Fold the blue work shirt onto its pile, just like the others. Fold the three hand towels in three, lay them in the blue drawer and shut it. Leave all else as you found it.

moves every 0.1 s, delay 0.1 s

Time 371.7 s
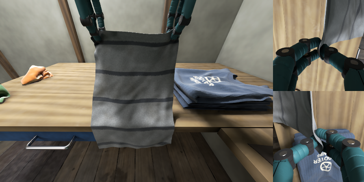C532 R527500328495597525500475597000t500495646i512503648m488503647e585420268 L471500328505597525499525403000t500507647i512496648m488497648e415418268 E500532

R502514522504501500500e493508508 L499513522504500500500
R502515524504500500500e491509509 L500514523504500500500
R501515524505500499500 L500515522504500500500
R501516523505500499500 L500515523505500500500
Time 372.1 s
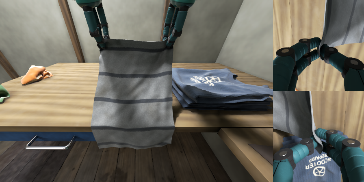C532 R527506337495595530500470595000t500495646i512503648m488503647e582424271 L472506337505595530500530405000t500507647i512496648m488497648e417422271 E500532

R501516523504500500500 L499516523504500501500
R502515523504500500500 L499515524504500500500
R502515523505500500500 L500515523505500500500
R502516523506500500500 L500515523505500500500
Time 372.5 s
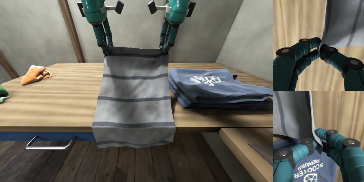C532 R527513347495593536500464593000t500495646i512503648m488503647e579430276 L472513347505593536500536407000t500507647i512496648m488497648e421428276 E500532

R501516523506500500500 L500516523505500500500e511512508
R501516523506500499500 L500516523506500500500
R501516523506500499500e488513507 L499515523506500501500
R501516523506500500500e488513507 L499515522506500500500
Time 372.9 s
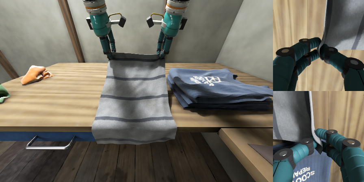C532 R527519357496590543500457590000t500495646i512503648m488503647e576436279 L472519357505590542500542409000t500507647i512496648m488497648e425434280 E500532

R501516523505500500500 L499515522506500500500
R501517522505500500500 L499517521506500500500
R501515521506501500500 L499516521506501500500
R501512517505501500500 L499513517505500500500
